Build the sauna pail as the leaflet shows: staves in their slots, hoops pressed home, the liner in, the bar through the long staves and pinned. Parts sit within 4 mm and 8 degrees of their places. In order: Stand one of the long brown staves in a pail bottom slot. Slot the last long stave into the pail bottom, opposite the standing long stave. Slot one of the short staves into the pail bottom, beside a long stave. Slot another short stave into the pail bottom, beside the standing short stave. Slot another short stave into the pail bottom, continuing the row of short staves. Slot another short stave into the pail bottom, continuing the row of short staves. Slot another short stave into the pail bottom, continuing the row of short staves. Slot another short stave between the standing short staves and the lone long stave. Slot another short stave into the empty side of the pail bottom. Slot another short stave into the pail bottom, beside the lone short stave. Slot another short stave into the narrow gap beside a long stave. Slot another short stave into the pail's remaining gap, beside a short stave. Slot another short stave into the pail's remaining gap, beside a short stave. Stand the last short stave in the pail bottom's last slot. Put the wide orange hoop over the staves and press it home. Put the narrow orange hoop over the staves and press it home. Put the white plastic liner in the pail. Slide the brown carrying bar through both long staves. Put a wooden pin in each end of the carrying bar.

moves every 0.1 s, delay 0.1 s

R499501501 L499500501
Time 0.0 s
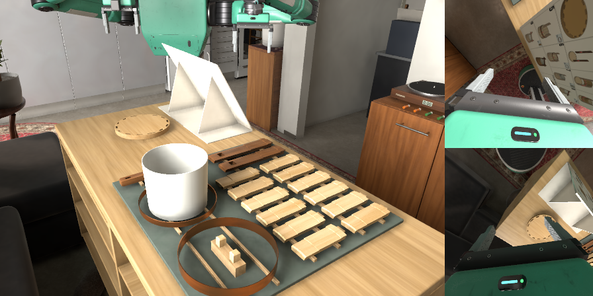C527 R402559608500600500599500490110e318528640 L526569576500600500401500510110e584542643

R499498501 L499498501
R499493502e501492499 L499493501e498492498
R499486502e501484499 L499485502e498484498
R499480502e501479499 L499479502e498478498
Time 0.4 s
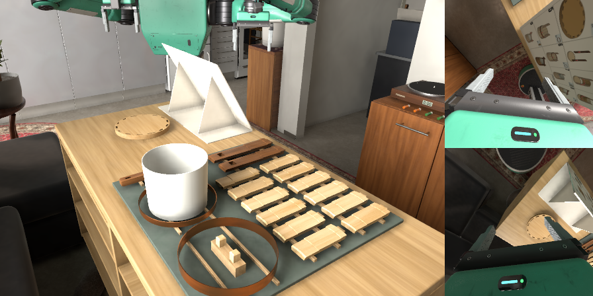C527 R402557608500600500599500490110e318527640 L526568575500600500401500510110e584541643

R499475502e502477499 L499475502e498476497
R499474501e502476499 L499473501e497476497
R499478501e501477500 L499477501e498478497
R499481501e501479499 L499481501e498479498
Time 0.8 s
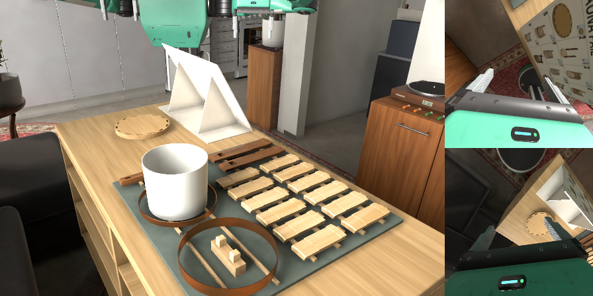C527 R402545608500600500599500490110e318517640 L526555576500600500401500510110e584531643

R499480501e501479499 L499481502e498479498
R500480502e501479499 L500479502e498479498
R500480502e501479499 L500480502e498479498
R499480502e501479499 L499480501e498478498
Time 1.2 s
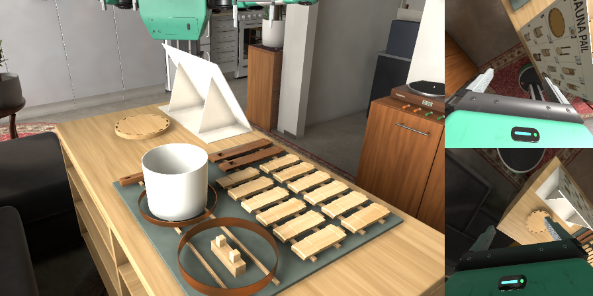C527 R402536608500600500599500490110e318507640 L526547576500600500401500510110e584522643

R499482501e500480500 L499481501e498478497
R499486501e500482499 L499485501e499481498
R499492502e500489499 L499492502e499488498
R499498502
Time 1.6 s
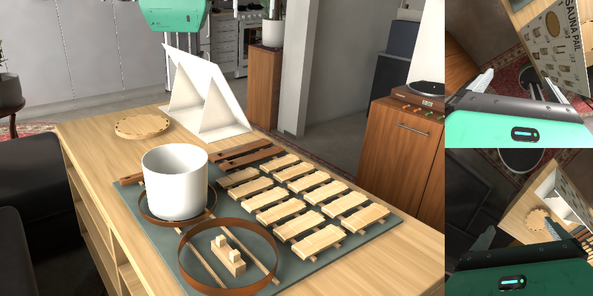C527 R402529608500600500599500490110e318499640 L526539576500600500401500510110e584513643

hold
hold
R499500501
hold
B500502498
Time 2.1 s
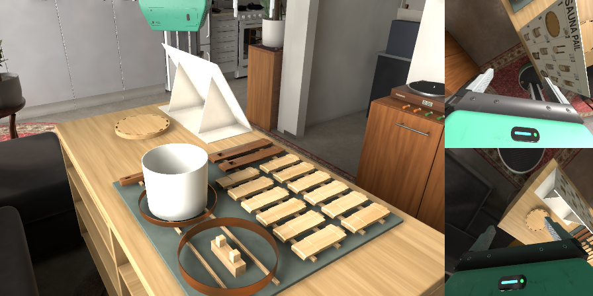C527 R402529608500600500599500490110e318498640 L526539576500600500401500510110e584512643

B499508493
B498516486
B498524480
L503501501 B497532474
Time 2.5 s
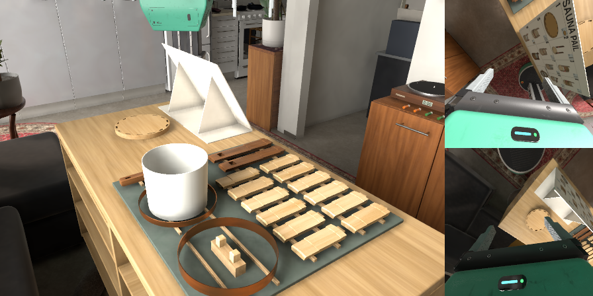C527 R402529609500600500599500488110e320498643 L525539574500600500401500513110e586512640

B497539467
B496546461
B496552456
B496556452
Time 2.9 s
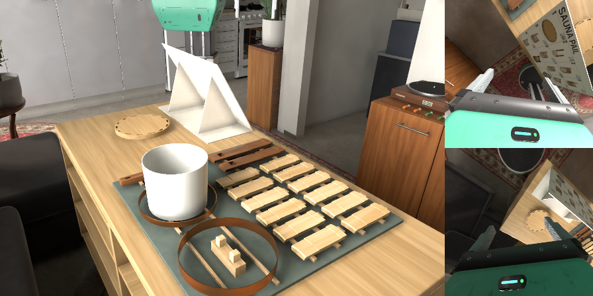C527 R407529613500600500598500480110e329498655 L527539567500600500402500520110e594512626

B496561448
B496564446
B496567443
B496569442
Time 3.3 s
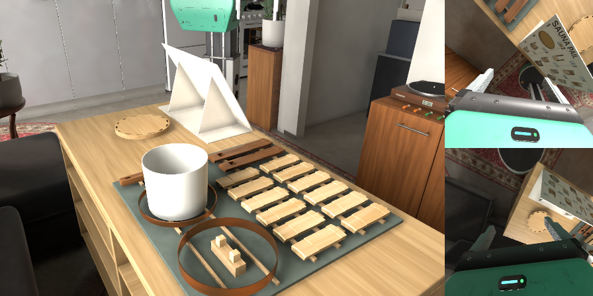C527 R417529619500600500593500463110e345498672 L528539553500600500407500537110e602512602

B496569441
B496568442
B495567443
B495565445
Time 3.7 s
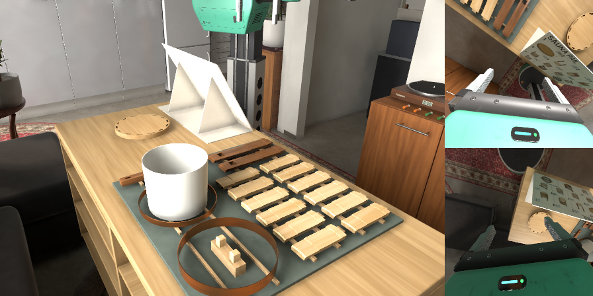C527 R428528622500600500586500449110e367498688 L526539540500600500414500551110e608512574

B496562448
B496558451
B496553455
B497547460
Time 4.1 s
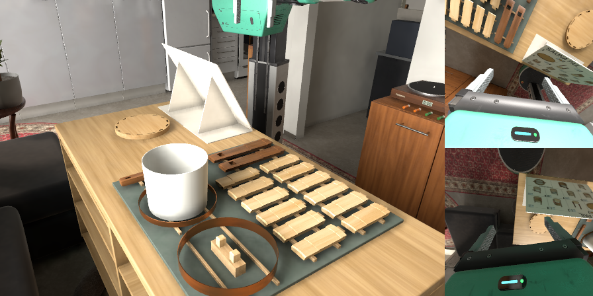C527 R439528624500600500576500436110e389498699 L523539527500600500424500564110e608512547

B497540466
B497533472
B498526478
B498518484
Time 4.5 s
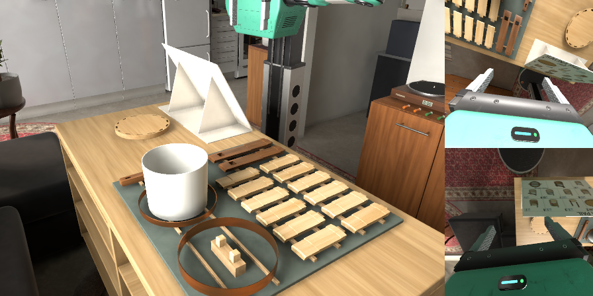C527 R447529624500600500568500426110e405498704 L518539517500600500432500574110e606512530

B499509491
B500504498
B502507501
B504514500
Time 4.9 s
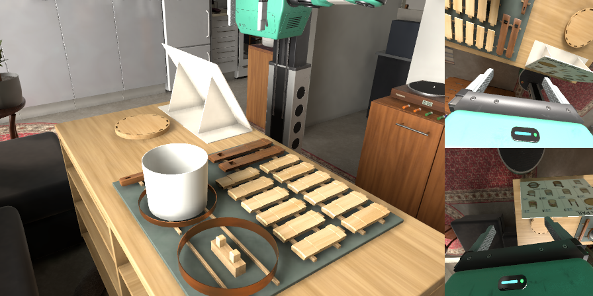C527 R449528624500600500565500424110e409498705 L517539515500600500435500576110e605512525

B507522500
B510529501
B512536501
B513543501
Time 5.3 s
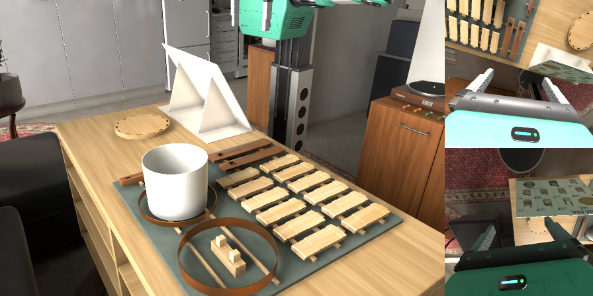C527 R452529616500600500566500425110e413498696 L520539507500600500434500575110e609512516

B515549501
B517554501
B519558501
B520562501
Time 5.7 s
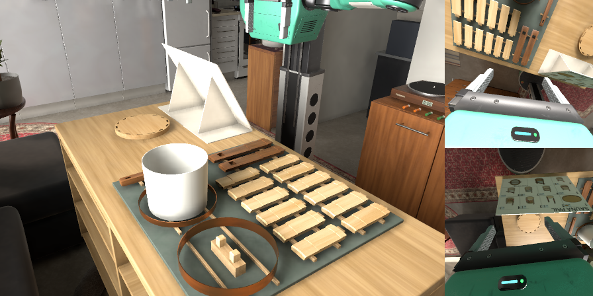C527 R462529593500600501566500425110e422498676 L530540485500600501434500575110e619512496

B520564501
B520566501
B521566501
B521566501
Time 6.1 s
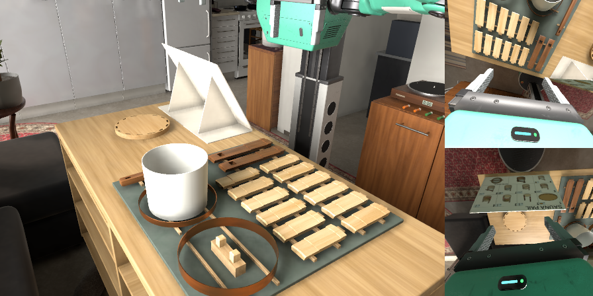C527 R474528568500600500566500425110e433499653 L543538460500600500434500575110e628511469

B521566502
B520565502
B519561501
B517556501
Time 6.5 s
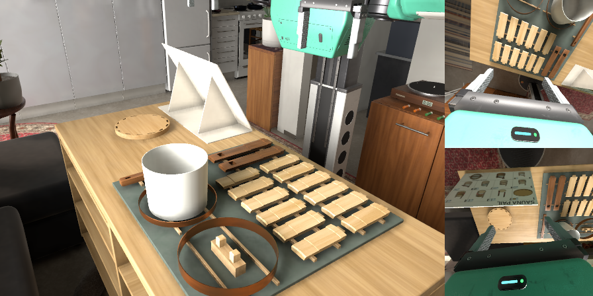C527 R487528539500600500566500425110e445499624 L556539431500600500434500575110e641511442

B516552501
B515546500
B513540500
B510533501
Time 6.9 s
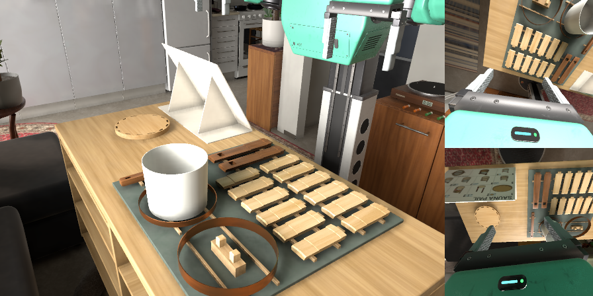C527 R494530518501600500566500425110e455498601 L563539410501600500434501575110e653512420

B508527501
B506520501
B504512500
hold
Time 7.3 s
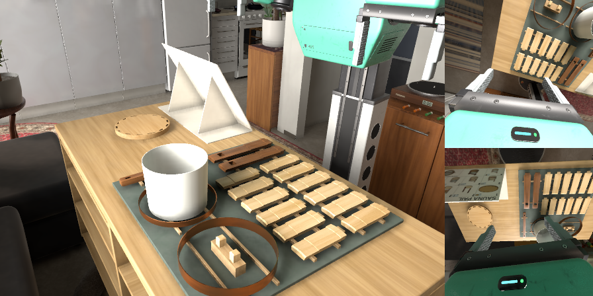C527 R503529504500600501567501426110e461498586 L572540397500600501433499574110e660512409

hold
hold
hold
hold
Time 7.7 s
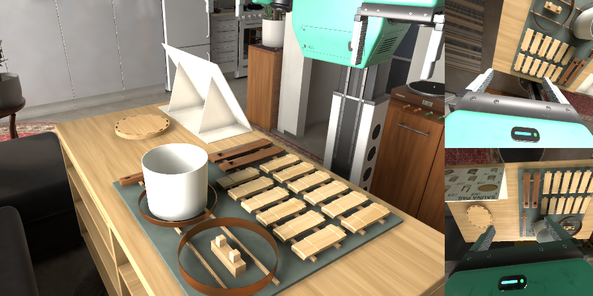C527 R502529506500600500567500425110e461498585 L571539398500600500433500575110e660512408

hold
hold
hold
hold
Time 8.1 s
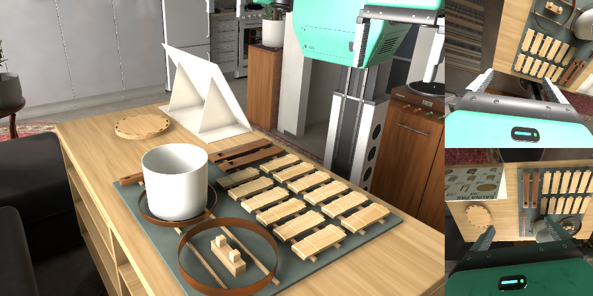C527 R502529504500600500567500425110e461498584 L572540396500600500433500575110e660512408

hold
R497499505e500498505 L495508510500500500460
R493500509e500494513 L488517520500501500460
R487500517e500493522 L483524531500501500460
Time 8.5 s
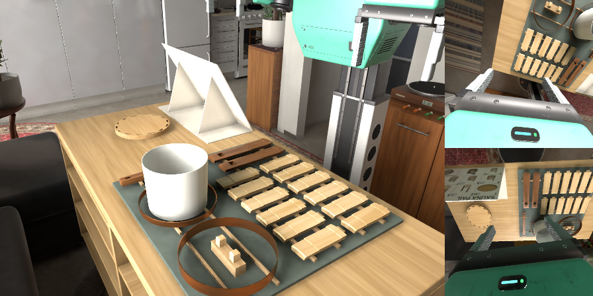C527 R501529505500600500567500425110e461497586 L571541398500600500433500575107e659513408

R482500523e498500527 L480528538500501500466
R480499526e498504528 L479529541500502500500
R480500526 L478529541
R481500524 L478530541500501501500
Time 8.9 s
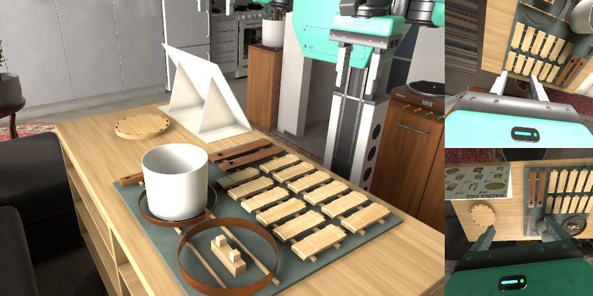C527 R494529513500600500567500425110e460496597 L562553413500600500435500576051e653516406

R483499521 L479529541500502501500
R487499518 L479530541
R490500515 L479531541500502500500
R493499511 L479531543e464513502
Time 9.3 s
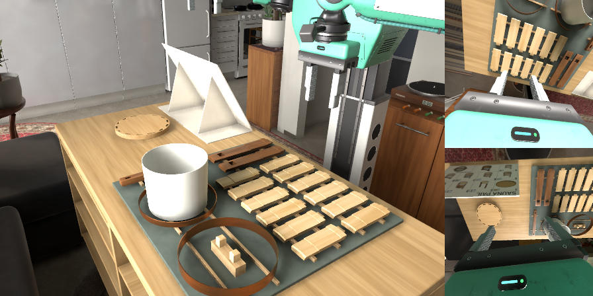C527 R486529522500600500567500425110e460499608 L552566430500600500437500577051e641521405

R495498507 L479531544500501501500e463513504
L479531544500502501500e461514506
L479531543
L479530541500501500500
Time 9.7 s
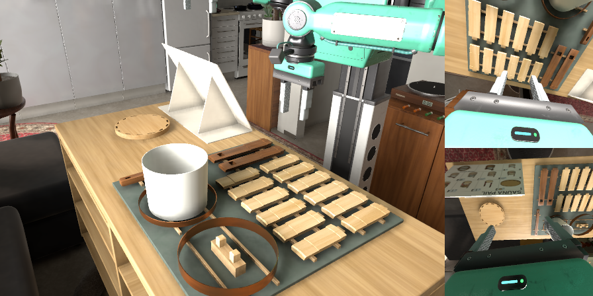C527 R484529525500600500567500425110e460500611 L542581449500600500439500579051e625527407

R501499501 L478530540500502501500
L479532540
L479533539500502501500
L480532539
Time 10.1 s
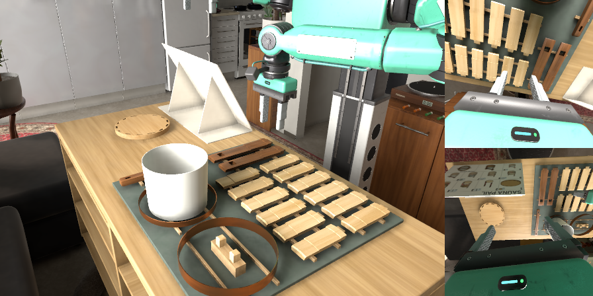C527 R483529525500600500567500425110e460500611 L532595466500600499440500580051e607535412

L479529540500501501500
L480528540500502501500
L482528538
R502499500 L484527534501501500500
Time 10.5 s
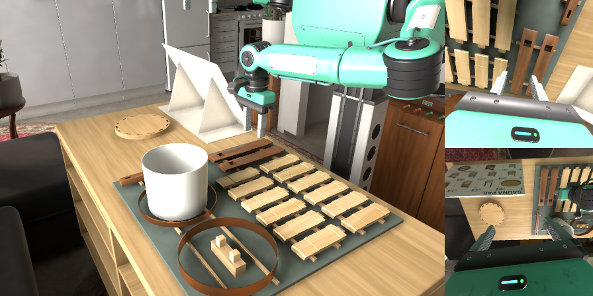C527 R483529525500600500567500425110e460500611 L522609484499600499443500582051e591544422

L485524529
L490519520500501501500
L494513512
L498506505
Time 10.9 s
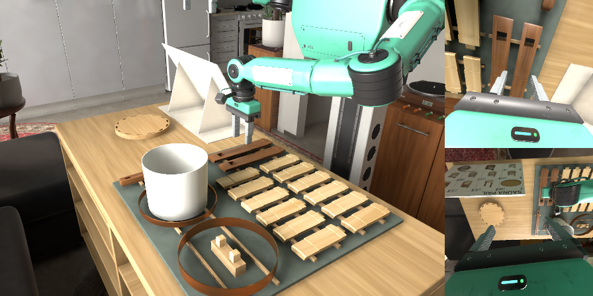C527 R483529526500600500567500425110e460500611 L515620496500600500444500583051e581551431

hold
hold
hold
L501499500
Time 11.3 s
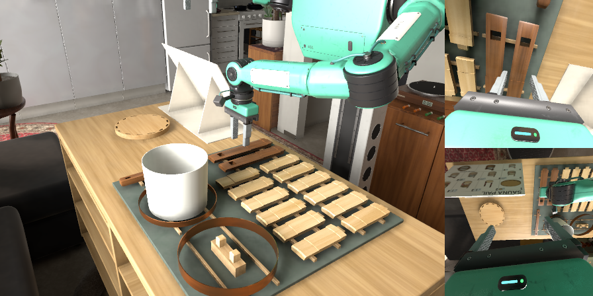C527 R483529525500600500567500425110e460500611 L514621497499600500444500583051e580553433

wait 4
R504498499 L503499499
hold
hold
hold
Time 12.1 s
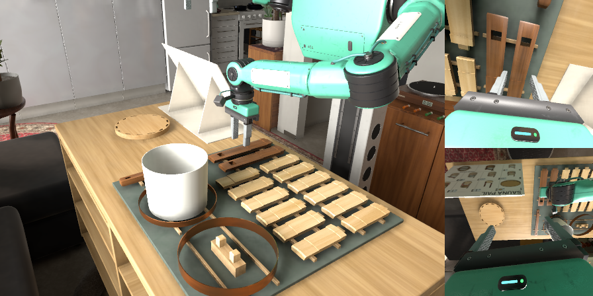C527 R484529525500600500567500425110e460500611 L514621497499600500444500583051e580552432

hold
L503505502500501500503
L504510503500502500500
L503509502500502500496
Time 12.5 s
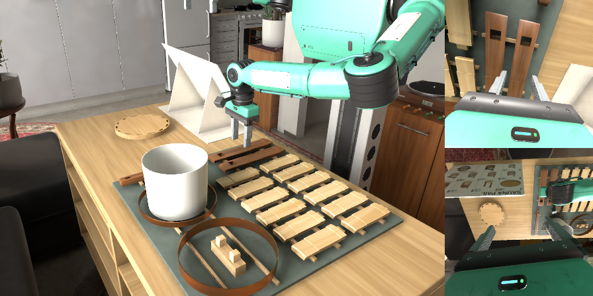C527 R484529525500600500567500425110e460500611 L515623498499600500445500583054e580553433

L502505500
L502502500
L502502500
L502504500
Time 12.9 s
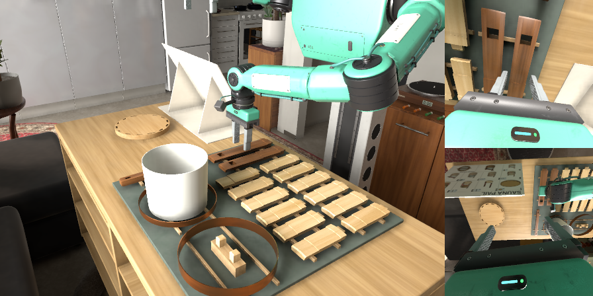C527 R484529525500600500567500425110e460500611 L515625498499600500446500584050e580554433

L502507500
L502509500
L502508500
L502504499
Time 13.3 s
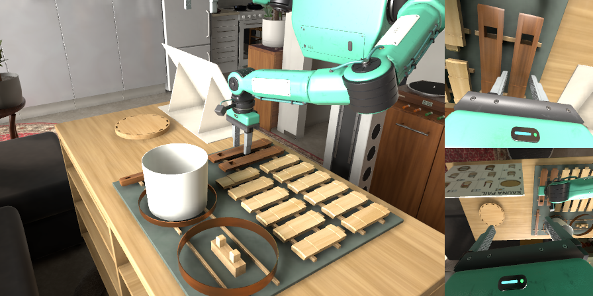C527 R484529525500600500567500425110e460500611 L515629498499600500446500584050e580556434

hold
hold
L501499500500500500460
L501499500500500500460
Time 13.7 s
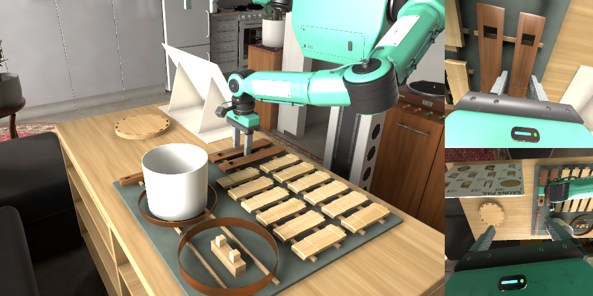C527 R484529525500600500567500425110e460500611 L516630498499600500446500584050e581556434

L501499500500500500460
hold
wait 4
R503501495499498498460 L502487500500500501500
R504504489499496496460 L501474500500502502500
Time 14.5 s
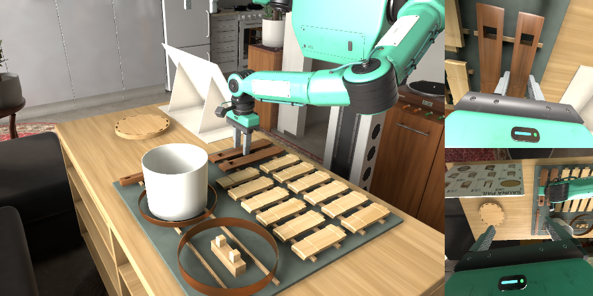C527 R484529525501600500567500426109e460500611 L516629498499600500446500584040e581556434

R505507482497493493460 L499465497502508508500
R506509476495489490460 L498461495504514515500
R507510473494487488466 L498461493504517520500
R508512472493487488500e497514484 L498465493503519522500
